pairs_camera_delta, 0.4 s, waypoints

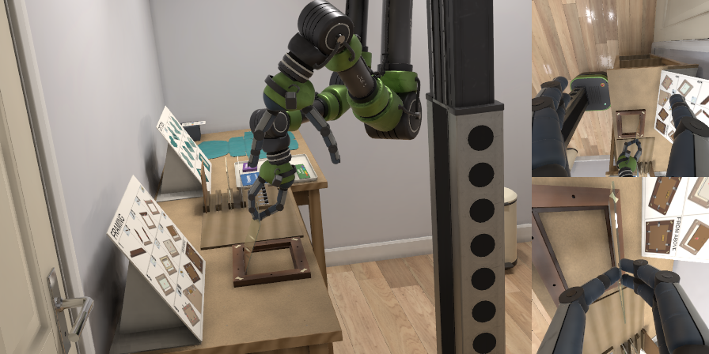R -18 93 1706, -41 89 22, -91 -38 -17, 0, tips 0 -7 145, 12 6 146, -12 6 146. L 51 -36 1214, 9 96 26, -99 6 10, 126, tips 0 75 145, 12 -74 147, -12 -74 147. Base. Camera 1502, -11 -95 -28

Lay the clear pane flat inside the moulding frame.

R: position x=+0 y=+4 z=+2 thumb thumb_x=+0 thumb_y=+13 thumb_z=-6 index index_x=+0 index_y=-11 index_z=-5 middle middle_x=+0 middle_y=-12 middle_z=-6 | L: position x=+0 y=+0 z=+0 rotation rx=-0.1 ry=+0.0 rz=+0.0 | base forward=+0 left=+0 turn_left=+0.0
